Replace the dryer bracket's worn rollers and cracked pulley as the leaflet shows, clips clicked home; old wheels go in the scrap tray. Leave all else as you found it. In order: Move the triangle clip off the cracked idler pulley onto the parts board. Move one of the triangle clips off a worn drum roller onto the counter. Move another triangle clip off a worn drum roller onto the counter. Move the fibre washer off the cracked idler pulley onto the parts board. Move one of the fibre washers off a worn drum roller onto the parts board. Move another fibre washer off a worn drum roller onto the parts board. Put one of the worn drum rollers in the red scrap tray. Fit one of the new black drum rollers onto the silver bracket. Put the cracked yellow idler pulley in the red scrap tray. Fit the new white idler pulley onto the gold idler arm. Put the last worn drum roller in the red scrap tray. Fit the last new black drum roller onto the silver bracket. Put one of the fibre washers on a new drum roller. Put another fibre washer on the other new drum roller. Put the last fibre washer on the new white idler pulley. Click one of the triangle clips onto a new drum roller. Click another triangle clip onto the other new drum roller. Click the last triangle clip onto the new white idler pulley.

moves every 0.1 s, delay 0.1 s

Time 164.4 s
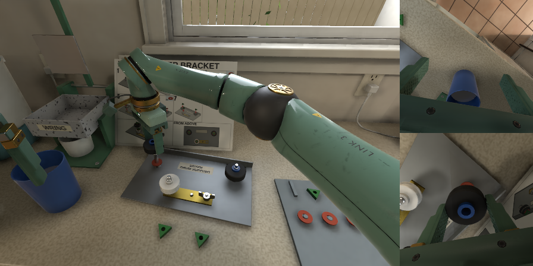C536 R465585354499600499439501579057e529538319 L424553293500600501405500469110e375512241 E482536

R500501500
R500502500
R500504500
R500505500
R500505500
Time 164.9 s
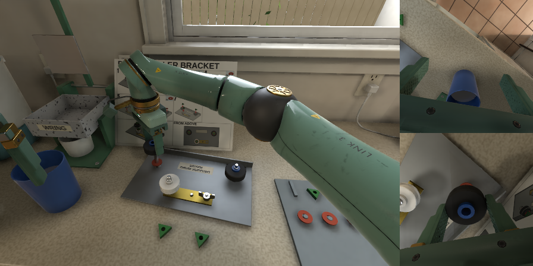C536 R465587354500600499439501579057e528538319 L424553293500600501405500469110e375512241 E482536

R500505499
R499505499
R499504500
R500502500
R500502500
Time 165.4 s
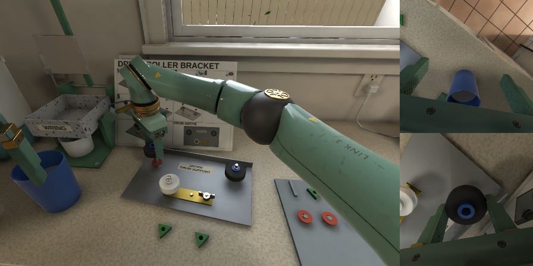C536 R464589354500600499439501579057e528540319 L424553293500600501405500469110e375512241 E482536

hold
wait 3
R501502499
hold
R501501499
R501500499
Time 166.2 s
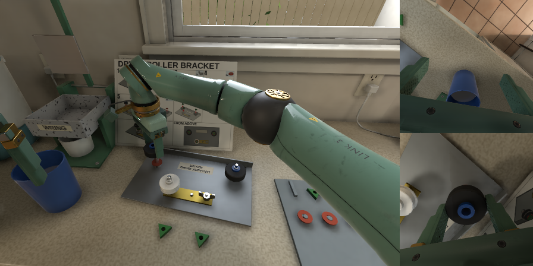C536 R464589354499600499439501579057e528540319 L424553293500600501405500469110e375512241 E482536

R501501499
R501502499
R501503500
R501504500
hold
R501505499
R501506499
R500504499500500500500
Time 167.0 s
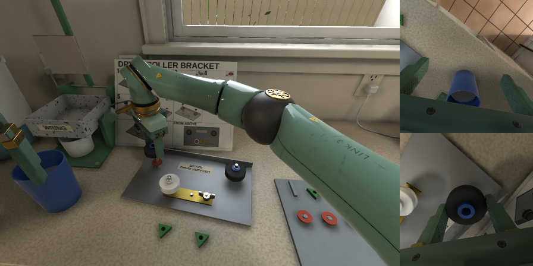C536 R465590354500600499439501579057e528540319 L424553293500600501405500469110e375512241 E482536

hold
hold
hold
R500500499
R500501499
R500503499
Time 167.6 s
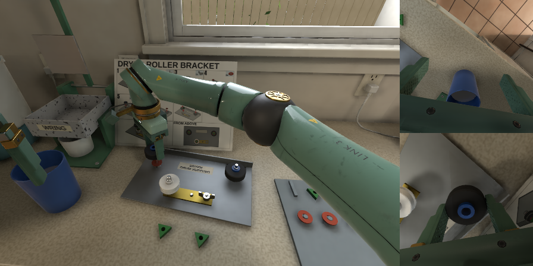C536 R465591354500600499439501579057e529541319 L424553293500600501405500469110e375512241 E482536

R500504500e500507501
R500506500
R500508500
R501507500
R501508500
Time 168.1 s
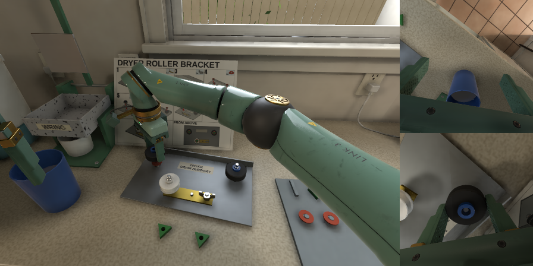C536 R465593354500600499439501579057e529543319 L424553293500600501405500469110e375512241 E482536

R501507500
R501507499
R500505499
hold
hold
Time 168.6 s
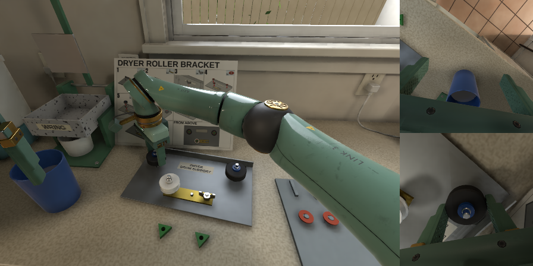C536 R465597354500600499439501579057e529545319 L424553293500600501405500469110e375512241 E482536

R500500500
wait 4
R500500499
R500500498
hold
hold
R500500499500500500515
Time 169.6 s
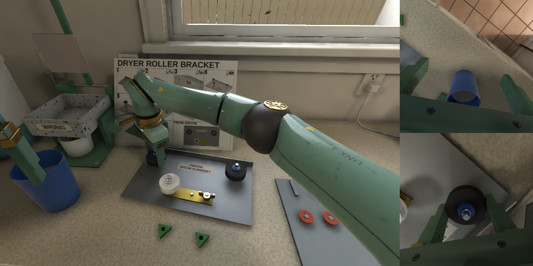C536 R465597354500600499439500579057e529545319 L424553293500600501405500469110e375512241 E482536

R500500499500500500513
hold
hold
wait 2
R500495500
R500489500
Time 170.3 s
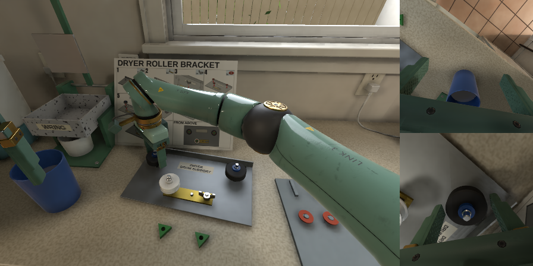C536 R465597354500600499439501579070e529545319 L424553293500600501405500469110e375512241 E482536

R499479499
R501473498
R513472495
R527478491
R538487487
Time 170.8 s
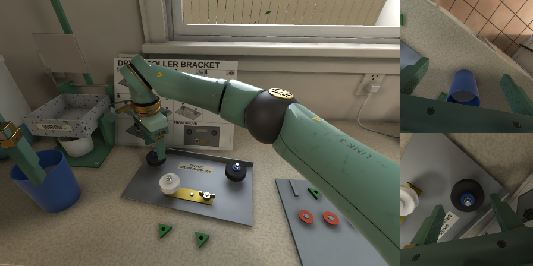C536 R467587353500600499439500579070e532539320 L424553293500600501405501469110e376512241 E482536

R543494483
R545498480e552506506
R546498479
R546498482
R546499484
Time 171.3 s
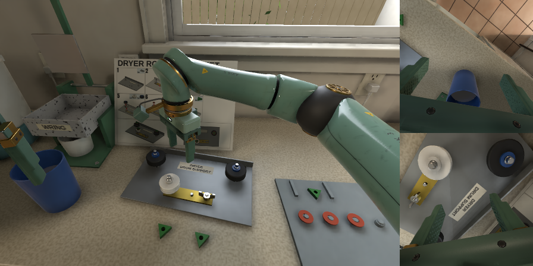C536 R487583344499600500439499579070e557540324 L424553293500600501405501469110e375512241 E482536

R547500484
R547500483
R548500482
R547501483e545505484
R546501483
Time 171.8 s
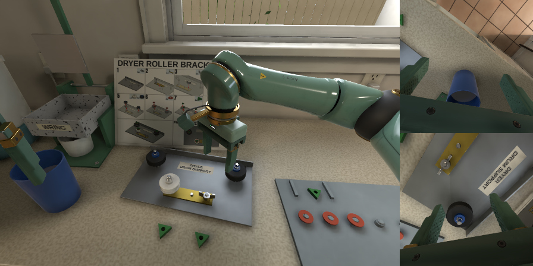C536 R512583336499600500439500579070e582541319 L424553293500600501405501469110e375512241 E482536

R546500482
R545500481
R544501480
R543503482
R543504483
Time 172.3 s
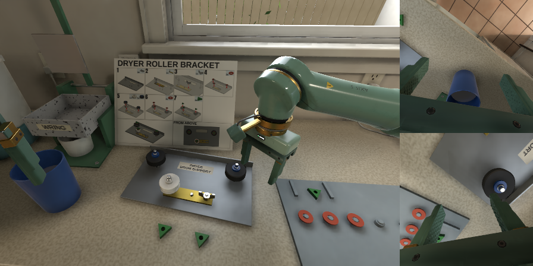C536 R535583327499600500439500579070e604542307 L424553293500600501405501469110e375512241 E482536

R545506483
R546506483
R546506482
R545506481
R544507482
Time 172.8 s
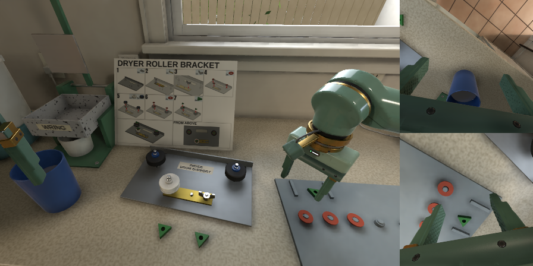C536 R558586318499600499439500579070e623541285 L424553293500600501405501469110e375512241 E482536

R544508483
R544509484
R543509485
R534512487
R524515490
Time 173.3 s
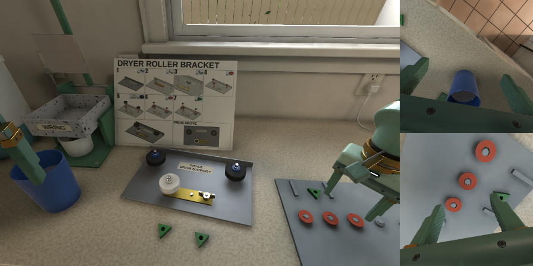C536 R581591309499600499439500579070e633538258 L424553293500600501405500469110e375512241 E482536

R512515495
R504511498
R500506500
hold
hold
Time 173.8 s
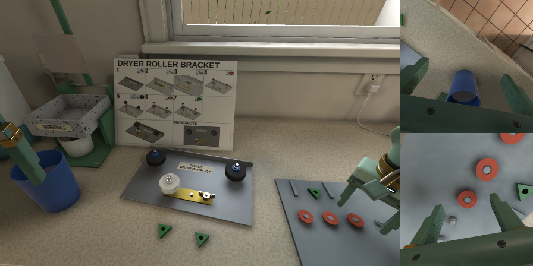C536 R587597306499600499439501579070e634537251 L424553293500600501405500469110e375512241 E482536

hold
hold
hold
R499499500
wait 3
R500501500500500500473
R500502500e500504501
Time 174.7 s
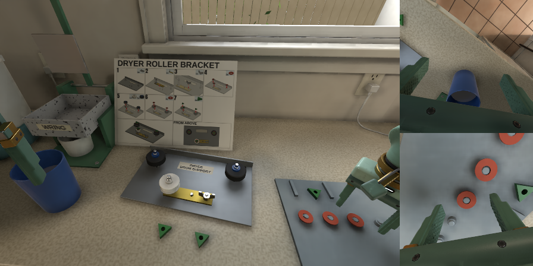C536 R587597307500600499439500579070e634537251 L424553293500600501405500469110e375512241 E482536

R500505500
R500508500
R500510500
R500509499
R500507499
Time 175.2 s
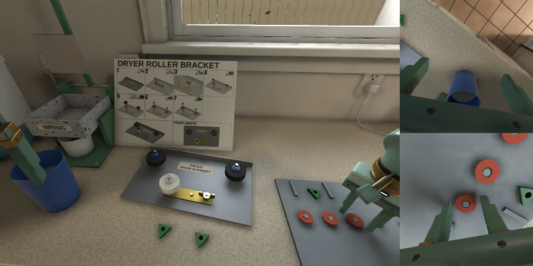C536 R587601307500600499439501579043e634538252 L424553293500600501405500469110e375512241 E482536

R500504499
hold
R500500499
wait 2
R500499500500500500460
R500499500500500500460
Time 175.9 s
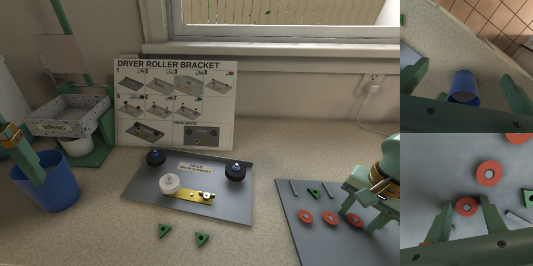C536 R587603307500600499439501579043e634538252 L424553293500600501405500469110e375512241 E482536

R500500500500500500468
hold
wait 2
R500495499
R500490499
R501480499
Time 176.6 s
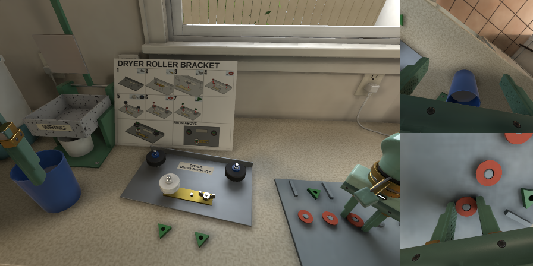C536 R587602307500600499439501579031e634538252 L424553293500600501405500469110e375512241 E482536

R499472501
R486471506
R471477512
R462485516
R459491519
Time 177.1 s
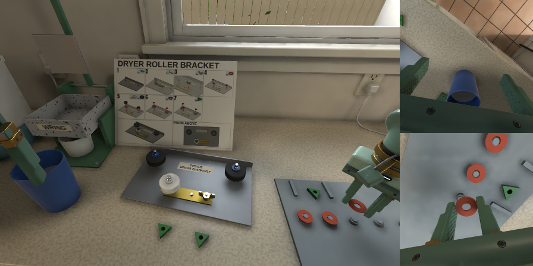C536 R581590309500600499439500579031e633538258 L424553293500600501405500469110e375512241 E482536

R458495519
R457495519
R457494519
R457493519
R457492519e469501543
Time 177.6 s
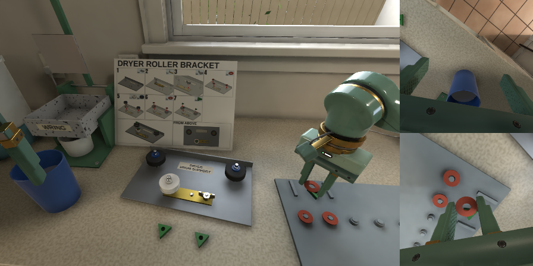C536 R560586319500600499439501579031e623542285 L424553293500600501405500469110e375512241 E482536

R458492519
R459494518
R457497517
R456497516
R456498515
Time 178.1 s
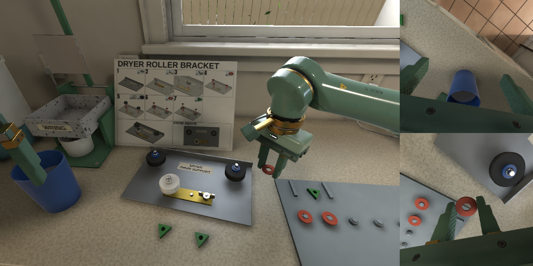C536 R537584329500600498439501579031e605543307 L424553293500600501405500469110e375512241 E482536

R455499514
R454500513
R454500513
R455499514
R457499515
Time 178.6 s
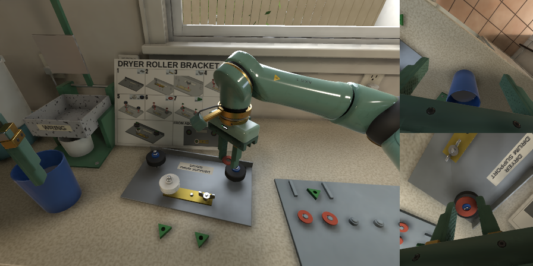C536 R513583337500600498439502579031e583542319 L424553293500600501405500469110e375512241 E482536

R457500515
R458501516
R458500516
R456499516
R454498516
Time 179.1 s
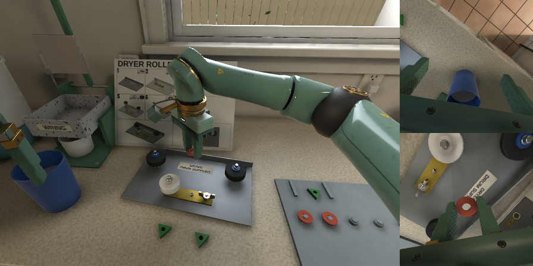C536 R491583345500600498439502579031e559540324 L424553293500600501405500469110e375512241 E482536

R454499515
R457500513e450499491
R466506511
R476512509
R487513507
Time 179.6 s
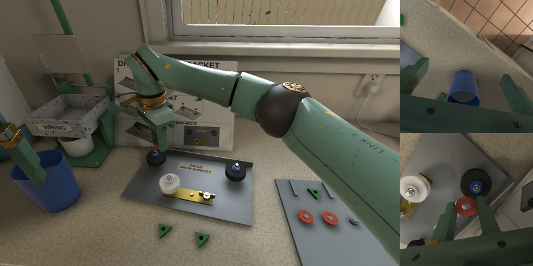C536 R468584352500600498439502579031e533538320 L424553293500600501405500469110e376512241 E482536

R495511503
R500507501
hold
R501501500
R501502500
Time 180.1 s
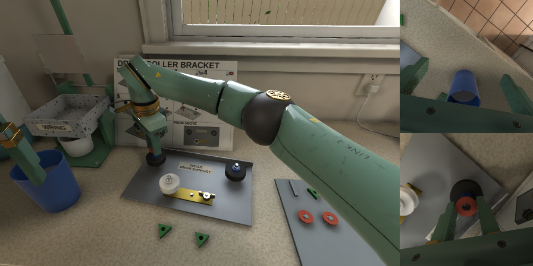C536 R465588354500600499439501579031e528540319 L424553293500600501405500469110e375512241 E482536

R501502500
hold
R500500500
hold
hold
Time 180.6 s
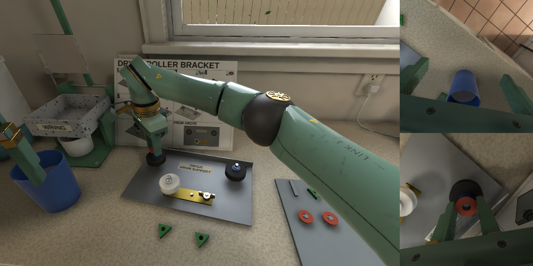C536 R465589354500600499439501579031e528541319 L424553293500600501405500469110e375512241 E482536

R500500499
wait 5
R501499499
hold
hold
hold
hold
R500500500
R501501499
R501503499
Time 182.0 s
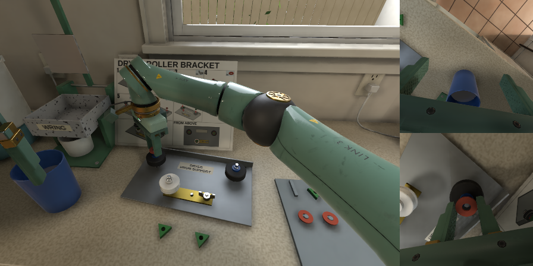C536 R465589354500600499439501579031e529541319 L424553293500600501405500469110e375512241 E482536

R501504500
R500504500
R500504499
R500504499
R500504500
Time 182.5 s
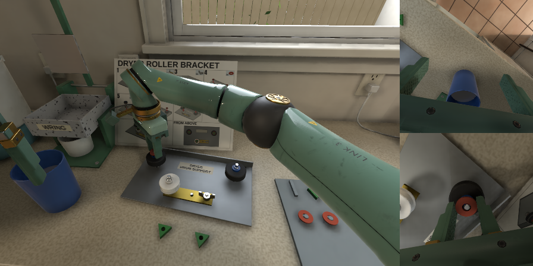C536 R465592354500600499439501579031e529542319 L424553293500600501405500469110e375512241 E482536

R500503500
R500502499
hold
R501501499
hold
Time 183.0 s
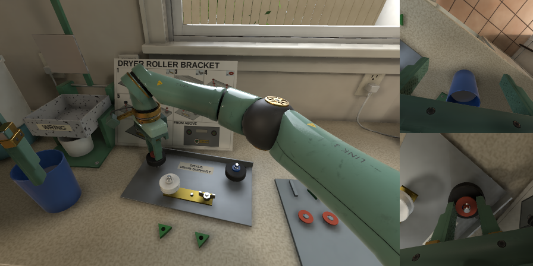C536 R465593354500600499439501579031e529543319 L424553293500600501405500469110e375512241 E482536

hold
R501500499500500500514
R501500499500500500512
hold
hold
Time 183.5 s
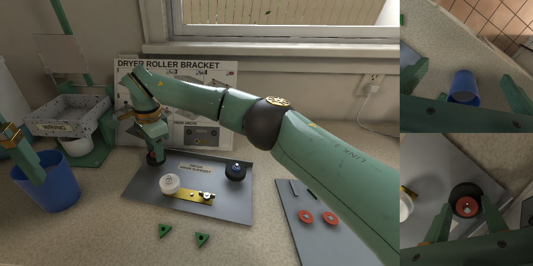C536 R465593354499600499439500579043e529543319 L424553293500600501405500469110e375512241 E482536

hold
hold
R500495500
R500490500
R502482499
R507476497
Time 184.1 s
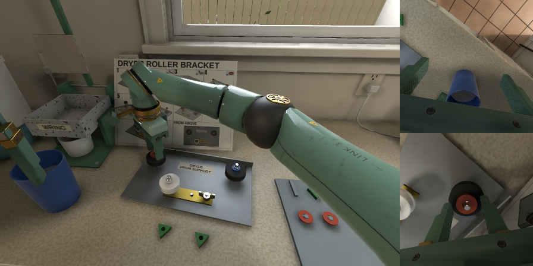C536 R465591354499600499439500579043e529542319 L424553293500600501405500469110e375512241 E482536

R522479491
R536487486500499500500
R543494484e550504511
R542497484499499500500
R543499484499498499500
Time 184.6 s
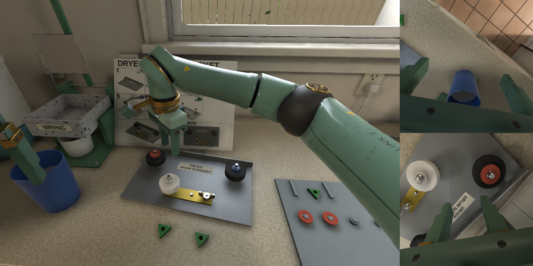C536 R479583348499600500438499578043e545539323 L424553293500600501405500469110e375512241 E482536

R545500483
R545501482499499500500
R543502482499499500500
R543501482
R543500482499498499500e542505490
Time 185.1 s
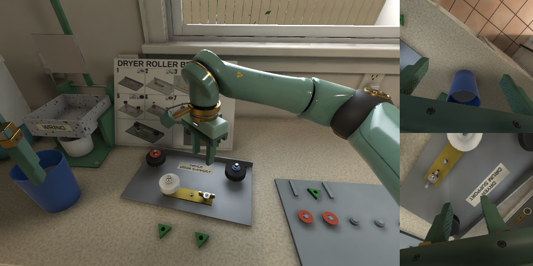C536 R502583339499600500436499577043e570541322 L424553293500600501405501469110e375512241 E482536

R543499483
R544499483
R545499482499499499500
R545499480
R543501481499499500500
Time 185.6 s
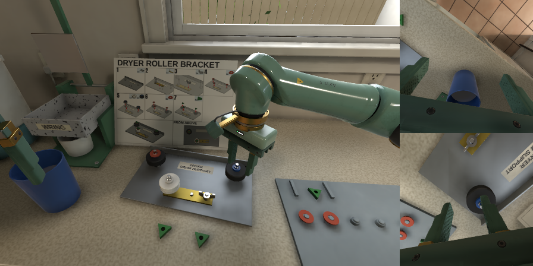C536 R525583330500600499434500575043e593542315 L424552293500600501405501469110e375512241 E482536

R541503482499498500500
R541505481
R542506480
R543507480500499499500
R544508481
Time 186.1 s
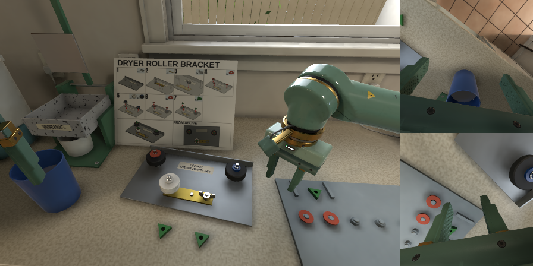C536 R546585320499600499433500574043e613542299 L424552293500600501405501469110e375512241 E482536

R544508480499499500500
R542508480499499500500
R541510481
R538513482500499499500
R526519488
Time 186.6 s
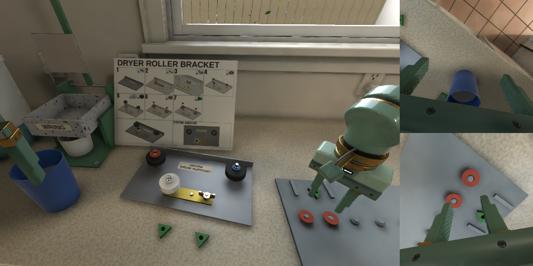C536 R569590310499600499432500573043e629540273 L424552293500600501405501469110e375512241 E482536

R512524494
R503522498
R500514499
R499507499
R500503499
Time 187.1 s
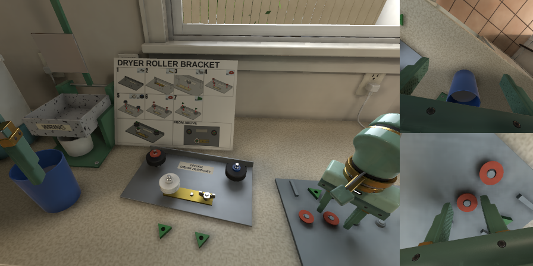C536 R573600307500600499431501572043e632539264 L424552293500600501405500469110e375512241 E482536

R500503500
R499503500
R499503500
R500502500
hold
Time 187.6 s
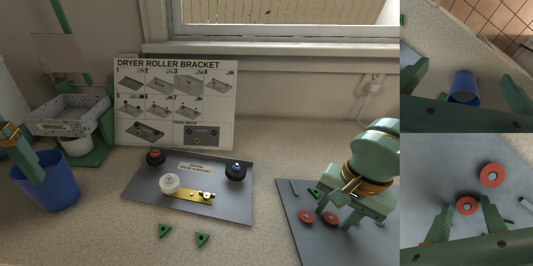C536 R573602307500600499431501572043e632539265 L424552293500600501405500469110e375512241 E482536

hold
hold
R499500500
R499501500
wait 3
R500499500500500500460
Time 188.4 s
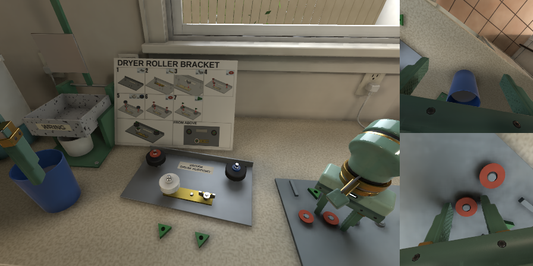C536 R573602307500600499431501572043e632539265 L424552293500600501405500469110e375512241 E482536

R500499500500500500460
R500500500500500500460
R500500500500500500490
R500500499500500500490
R500500499500500500490
hold
R500500500
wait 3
R500496500
R500491499
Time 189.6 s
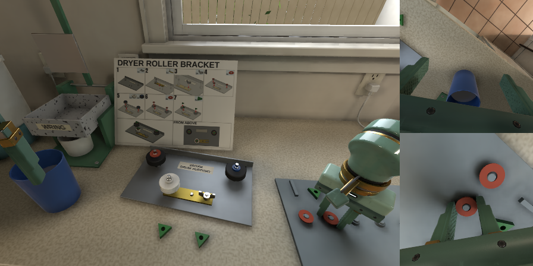C536 R573602308500600499431501572031e632539265 L424552293500600501405500469110e375512241 E482536

R500482499
R499475499
R492470503
R483471509
R473481515
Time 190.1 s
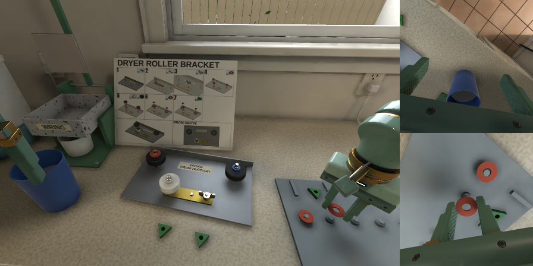C536 R572592308500600499431500573031e631539266 L424552293500600501405500469110e375512241 E482536

R468492519
R465496520
R465496520e476503542
R465495520
R466495521
